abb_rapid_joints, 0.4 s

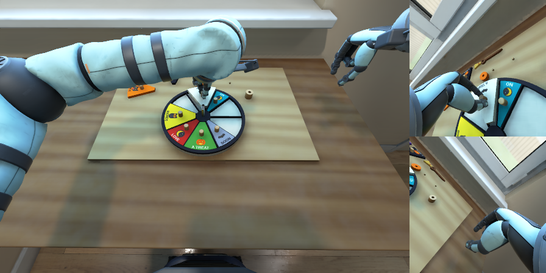R joints 137 95 -104 116 -117 73 -147, 579 -293 923, 0 1 -100, 100 0 0, 14, tips 13 21 105, 13 58 106, 5 37 62. L joints 108 33 -70 90 100 -128 145, 621 7 833, 0 0 -100, -91 -42 0, 1, tips 14 -30 105, 14 -49 106, 5 -38 53. Torso joints 83. Base. Head 0 35. Camera 269 -1 1155, 54 0 -84, 0 -100 0
T_ROB_R: MoveAbsJ [137.0,95.3,-103.8,116.2,-117.4,72.8,-147.5], vmax, fine, tool0;
T_ROB_R: g_MoveTo 13.5;
T_ROB_R: Set_thumb [12.9,21.0,104.7];
T_ROB_R: Set_index [13.2,57.6,106.0];
T_ROB_R: Set_middle [5.1,36.7,62.2];
T_ROB_L: MoveAbsJ [108.5,32.9,-69.6,89.7,99.6,-127.6,145.0], vmax, fine, tool0;
T_ROB_L: g_MoveTo 1.2;
T_ROB_L: Set_thumb [13.9,-29.8,104.6];
T_ROB_L: Set_index [14.1,-49.2,105.5];
T_ROB_L: Set_middle [5.3,-38.1,52.5];
Set_torso [83.1];
Set_base [0.0,0.0,0.0];
Set_head [0.1,35.5];

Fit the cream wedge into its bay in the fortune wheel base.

T_ROB_R: g_MoveTo 13.7;
T_ROB_R: Set_thumb [13.0,20.8,104.7];
T_ROB_R: Set_index [13.2,57.7,105.9];
T_ROB_R: Set_middle [4.7,37.0,61.5];
T_ROB_L: MoveAbsJ [107.8,33.7,-69.0,91.1,98.8,-127.0,143.1], vmax, fine, tool0;
T_ROB_L: g_MoveTo 0.0;
T_ROB_L: Set_thumb [14.9,-37.9,102.3];
T_ROB_L: Set_index [15.1,-41.0,102.4];
T_ROB_L: Set_middle [5.3,-38.1,52.4];
